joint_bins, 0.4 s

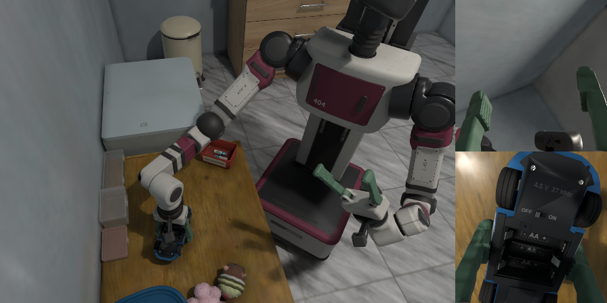R joints 42 24 50 -155 88 -26, 554 -261 38, 10 4 -99, 38 -92 0, 82. L joints 8 20 126 145 -40 38, 390 86 413, 18 -66 73, 22 75 62, 100. Torso joints 387. Camera 827 75 909, -56 -33 -76, -53 84 3

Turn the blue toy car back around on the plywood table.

130 130 124 121 124 208 176 128 128 128 128 128 128 255 128
